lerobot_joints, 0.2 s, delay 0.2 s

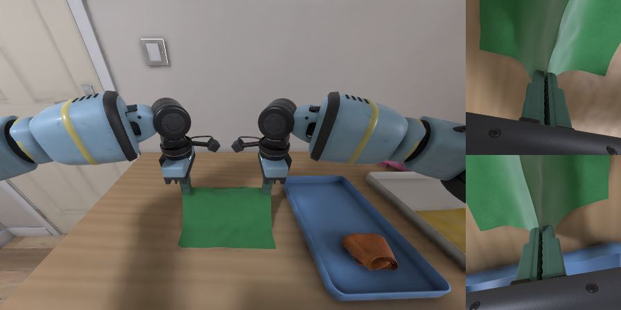R joints 138 23 -94 87 99 -91 -27, 570 -95 861, 4 0 -100, 100 1 4, 2. L joints 140 29 -95 91 100 -90 -28, 569 129 863, 4 0 -100, -100 -1 -4, 2. Torso joints 254. Base. Head 0 32. Camera 249 0 1176, 85 0 -53, 0 -100 0
{"right_j1.pos": 138.4, "right_j2.pos": 23.4, "right_j3.pos": -93.7, "right_j4.pos": 87.5, "right_j5.pos": 99.0, "right_j6.pos": -90.6, "right_j7.pos": -26.7, "right_grip.pos": 2, "left_j1.pos": 139.7, "left_j2.pos": 28.5, "left_j3.pos": -95.3, "left_j4.pos": 90.5, "left_j5.pos": 99.8, "left_j6.pos": -90.0, "left_j7.pos": -27.9, "left_grip.pos": 2, "t1.pos": 253.8, "forward.pos": 0.0, "left.pos": 0.0, "turn_left.pos": 0.0, "pan.pos": 0.0, "tilt.pos": 32.0}

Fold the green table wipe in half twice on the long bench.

{"right_j1.pos": 143.3, "right_j2.pos": 23.4, "right_j3.pos": -91.9, "right_j4.pos": 87.1, "right_j5.pos": 99.5, "right_j6.pos": -92.7, "right_j7.pos": -26.7, "right_grip.pos": 0, "left_j1.pos": 144.9, "left_j2.pos": 28.1, "left_j3.pos": -93.7, "left_j4.pos": 89.6, "left_j5.pos": 100.5, "left_j6.pos": -92.1, "left_j7.pos": -28.2, "left_grip.pos": 1, "t1.pos": 253.8, "forward.pos": 0.0, "left.pos": 0.1, "turn_left.pos": 0.0, "pan.pos": 0.0, "tilt.pos": 32.0}
